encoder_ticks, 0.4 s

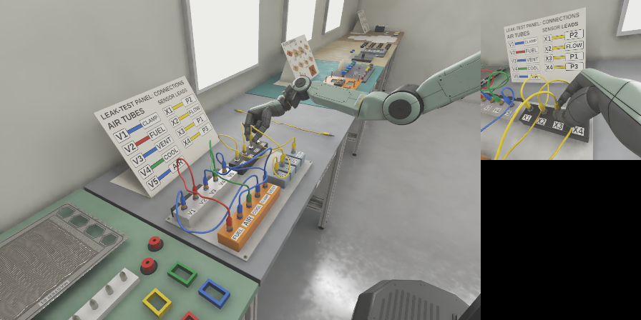R joints 12 40 53 48 -65 -7, 810 48 939, -4 70 -71, 100 2 -4, 0, tips 20 43 148, 22 68 150, 8 54 76, -14 52 68. Torso joints 692. Base. Camera 374 808 1410, 45 -70 -55, -85 -53 -2
2183,2499,2646,2595,1304,1971,0,20,43,148,22,68,150,8,54,76,-14,52,68,692,0,0,2048

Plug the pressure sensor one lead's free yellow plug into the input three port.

2183,2501,2624,2602,1317,1954,1,23,69,138,27,42,139,8,54,76,-14,52,68,692,0,0,2048
